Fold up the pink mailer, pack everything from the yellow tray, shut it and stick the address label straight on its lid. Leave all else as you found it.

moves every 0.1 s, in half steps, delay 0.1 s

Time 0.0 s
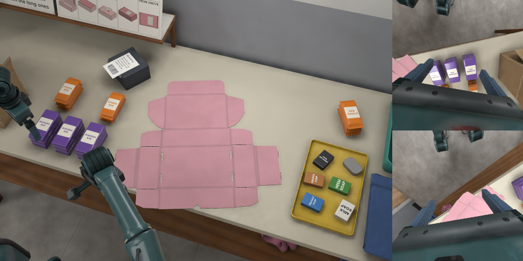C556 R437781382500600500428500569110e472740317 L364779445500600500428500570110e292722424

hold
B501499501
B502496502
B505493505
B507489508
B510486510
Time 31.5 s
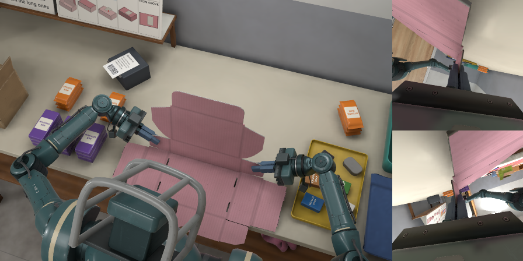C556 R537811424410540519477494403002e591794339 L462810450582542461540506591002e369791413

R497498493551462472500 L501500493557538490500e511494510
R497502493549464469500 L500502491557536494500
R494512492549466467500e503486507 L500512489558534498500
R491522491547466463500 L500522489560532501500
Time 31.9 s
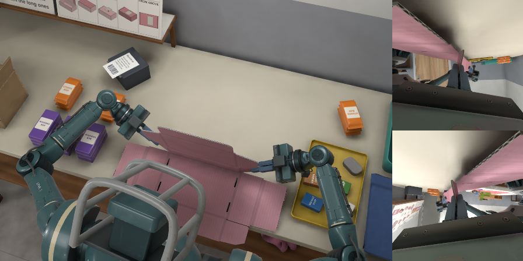C556 R536811423414550511507532406002e590794343 L462810449574551457563468571002e373791416

R489528490543466459500 L503528488558534507500
R487526491537466457500 L503526488556534512500
R486520493534468454500 L504520485556532516500
R486514493532468450500 L506512484557530520500e502476510
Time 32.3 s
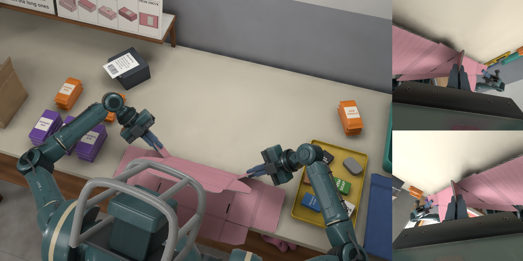C556 R534816421429569509542553426002e590791344 L463815446562570464578447533002e373790417

R483508492529470447500 L509504485555528525500e509470516
R483506492523474445500 L509502487552526527500
R486506493518480452500 L508502490543522527500
R489506496511484462500 L507504490532516523500
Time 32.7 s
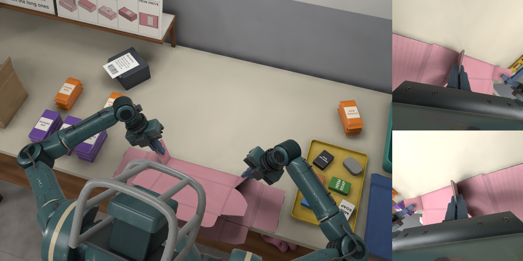C556 R530817420457589514575544450002e590787349 L465816442542589486590456494002e375785419

R495506498505492478500 L504504494517508512500
hold
hold
hold
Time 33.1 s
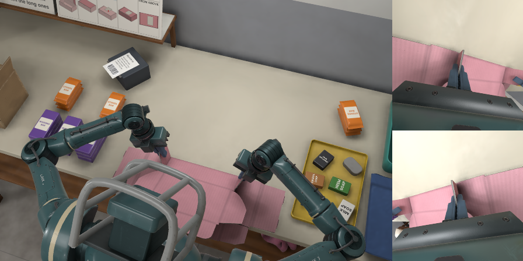C556 R529817420473595517585532458002e588785353 L466816441533594498593467482002e378783422

hold
R507506501494506516500 L497504503485494491500
R512506503486514533500 L495504509470486483500
R516506506480522548500 L492506512455478474500
R519506507477530555500 L491506515447470469500
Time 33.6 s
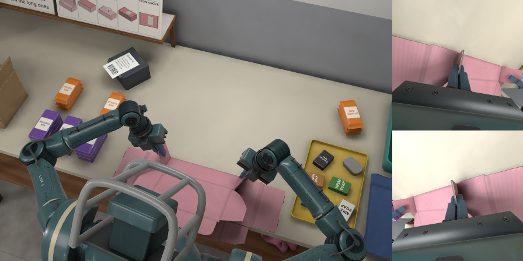C556 R530817420462591515579540453002e589786350 L465816442539591490591460489002e376784420

R520504511474536558500 L493502519444464468500
R519496513473540556500 L495496522444462473500
R516486515471542553500e505514472 L497486521444458477500
R513480514467544548500 L498478519445456481500
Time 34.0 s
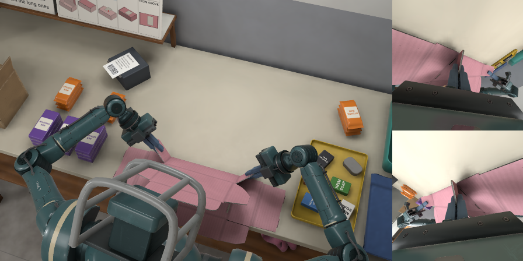C556 R534817422431571513544556430002e591792343 L463816446563571469578444529002e372790416

R510478513465548544500 L499476518445452485500
R509478516466552542500 L502478519447450489500e473502479
R508482518466556535500 L502486519450446492500e467496476
R508488523464558532500 L502492519453444497500
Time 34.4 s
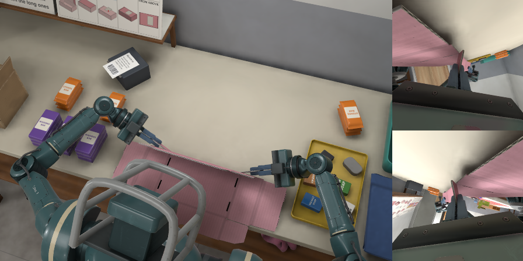C556 R536813423416549522501542409002e592794337 L462812449581549467555458572002e368792412

R507492530462562528500 L504496518453444504500
R502502519461560525500 L505500511453444508500
R499504512464560517500e517468459 L507504506460442509500
R494510507469562510500 L507512501469440510500
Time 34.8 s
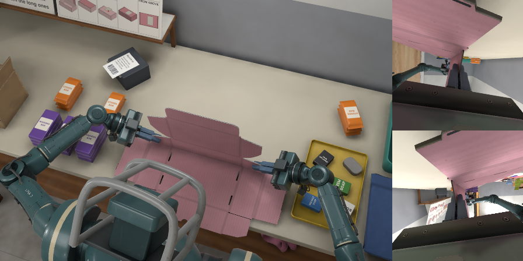C556 R538811427420540544457512411002e594793329 L463811453590541487520489597002e361790406

R494516505477554504500 L506516499480446509500
R492518501485544500500e511466486 L507518497488456508500e480462489
R493520503488538499500e509470496 L505520498491462509500
R492518501490534498500 L505518496493464508500
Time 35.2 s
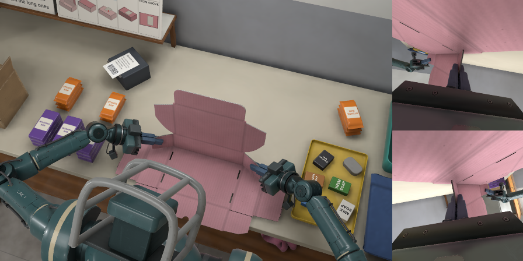C556 R537814428439545566425494434002e597786322 L464814453588546515480506598002e354783402

R492514501492532497500 L506514495496468506500
R490510502495530498500 L508510494498470505500
R489510505497530497500e489538509 L509510496498472505500e510526502
R489510505498530496500e482554513 L511510495500470504500e513544500
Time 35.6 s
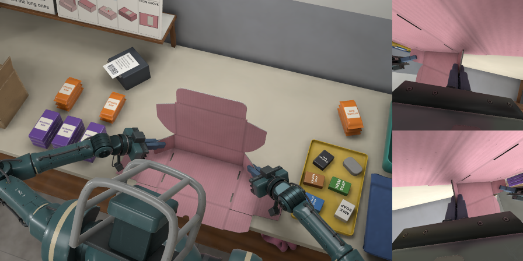C556 R535817428458549576411492456002e597785322 L465816451579550535456508589002e353781402

R486510502499536494500e472578520 L514512492502464505500e528568503
R481508498501548493500e456598533 L516510491503452507500e545590508
R481508498499554494500e443600552 L516508491502446505500
R482508499500548496500 L515508493502450505500
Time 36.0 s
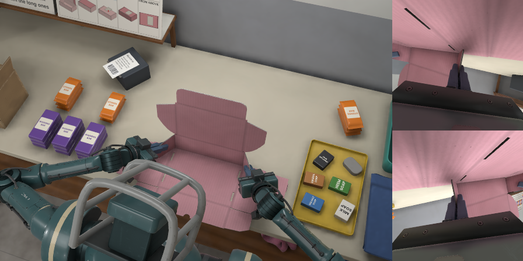C556 R533818428484550585401496484002e591800326 L467817450564550558431504573002e358794402

R487508500500536496500 L511508495502464504515
R492508501499520498500 L505508498499482503511
L502504499
hold
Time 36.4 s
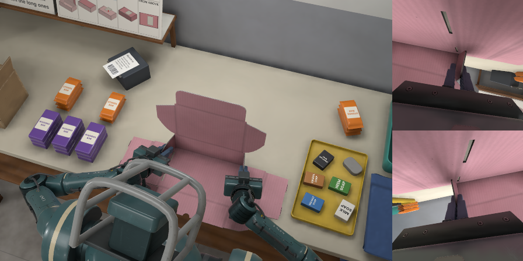C556 R530818428510548587401499512002e581813336 L469818448545550574414502551013e371807405

L502502499495498502500
L503504497484492507500
L506504493472486515500
L507506490461480520500
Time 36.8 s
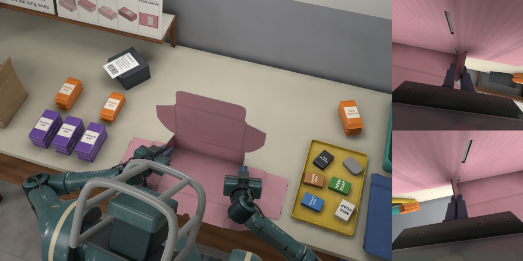C556 R530818428510548587401499512002e581813336 L469818448542555572413502549013e374808407

L508506488453476523500
L507508486449472523500
L507508486448472521500e582474544
L509512487448470517500e560452545
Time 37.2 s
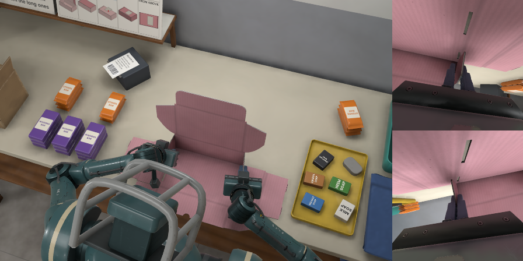C556 R530818428510548587401498512002e581813336 L471819446520581556405501533013e392808416

L510516489451466513500e547446540
L510522489457464511500e539458528
L511524491467466509500e531468519
L510524493478472505500e519476513
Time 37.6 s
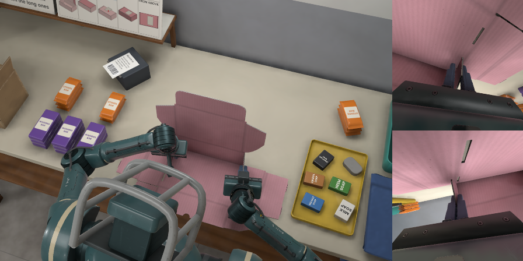C556 R530818428510548587401499512002e581813336 L473822443501596526400498509013e403798424

L507518497487482501487e508484507
L504510498496492500500e502492504
hold
hold
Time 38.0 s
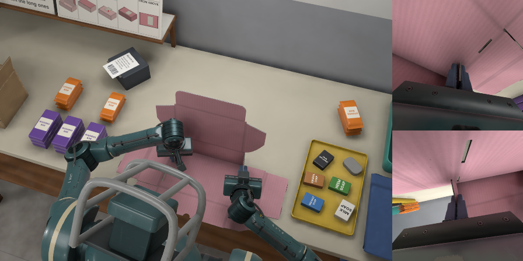C556 R530818428510548587401499512002e581813336 L474826442495599515400496495003e405795426

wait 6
L499502503
hold
hold
R500506500496500500515
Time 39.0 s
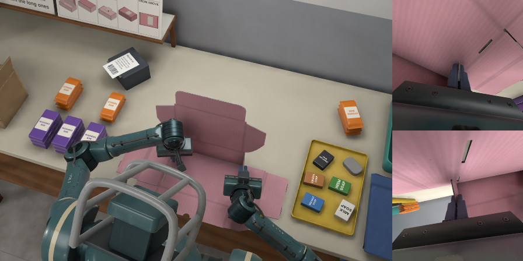C556 R530818428510548587401499512002e581813336 L474826442496599516400497495002e405795426

hold
hold
hold
R500502500498498501500
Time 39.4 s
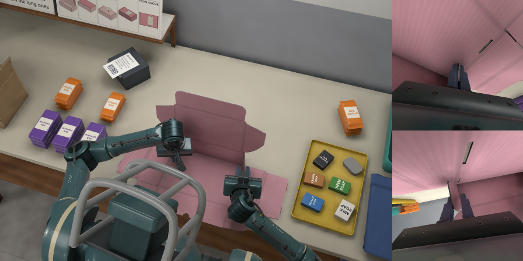C556 R530818428510549586401499512017e581814336 L474826442496599516400497495002e405795426

R505502502499484503500 L501508502503500501500
R511502504497468503504 L501514502506500499500e494496501
R518500505496452506500 L500518500508500499500e487494501
R520500504497442508500e563400445 L499522498505500498500e488496499
